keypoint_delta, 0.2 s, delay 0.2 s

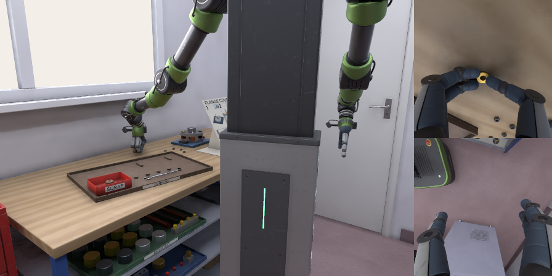R 628 391 1397, 0 100 0, 35 0 94, 126, tips 0 -75 146, 12 74 147, -12 74 147. L -346 433 1540, 0 100 0, 22 0 98, 9, tips 0 13 129, 12 -13 131, -12 -14 131. Base. Camera 436, 0 23 97, 100 1 0

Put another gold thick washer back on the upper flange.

R500500500500500500500500500 L509456505499501491502501510t500493496i500506497m500506497 B500500500
